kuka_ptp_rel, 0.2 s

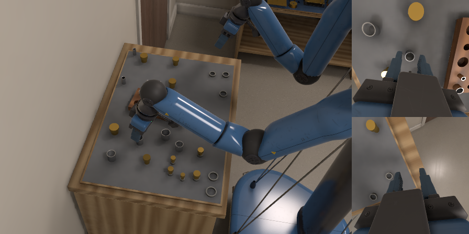R joints 25 -2 134 4 -113 -9, 411 -354 114, 33 -8 -94, -23 -97 0, 40. L joints -12 28 84 2 -99 -7, 631 93 69, 23 -8 -97, -32 -95 0, 37. Torso joints 697. Base. Camera 435 811 1070, 7 -62 -78, -99 -16 4

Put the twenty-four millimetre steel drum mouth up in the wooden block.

R: PTP_REL {A1 0.05, A2 -0.03, A3 0.04, A4 0.03, A5 -0.01, A6 -0.03}
L: PTP_REL {A1 -0.01, A2 -0.60, A3 -1.61, A4 -0.02, A5 2.23, A6 -0.05}
